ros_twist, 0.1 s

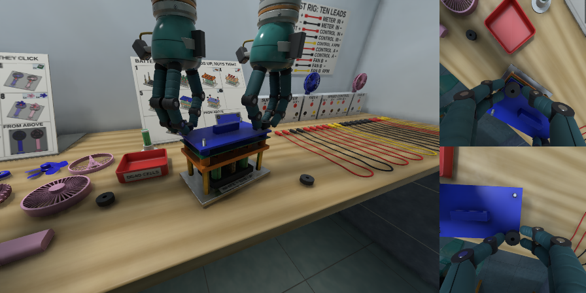R 469 -126 125, 0 0 -100, 56 -83 0, 24, tips 0 -22 145, 12 20 146, -12 19 146. L 463 25 126, 0 0 -100, 88 -48 0, 28, tips 0 23 146, 12 -21 146, -12 -22 147. Head -6 25. Camera 195 -10 200, 90 -9 -42, -10 -99 0

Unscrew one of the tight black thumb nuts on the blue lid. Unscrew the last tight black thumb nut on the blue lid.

right_twist: {linear: {x: -0.006, y: 0.001, z: 0.001}, angular: {x: 0.01, y: 0.00, z: -2.20}}
right_gripper: {position: 0.026}
right_thumb: {thumb_x: 0.000, thumb_y: 0.000, thumb_z: 0.000}
right_index: {index_x: 0.000, index_y: 0.000, index_z: 0.000}
right_middle: {middle_x: 0.000, middle_y: 0.000, middle_z: 0.000}
left_twist: {linear: {x: 0.000, y: 0.000, z: 0.000}, angular: {x: 0.00, y: 0.00, z: -2.21}}
left_gripper: {position: 0.028}
left_thumb: {thumb_x: 0.000, thumb_y: 0.000, thumb_z: 0.000}
left_index: {index_x: 0.000, index_y: 0.000, index_z: 0.000}
left_middle: {middle_x: 0.000, middle_y: 0.000, middle_z: 0.000}
head: {pan: 0.00, tilt: 0.00}
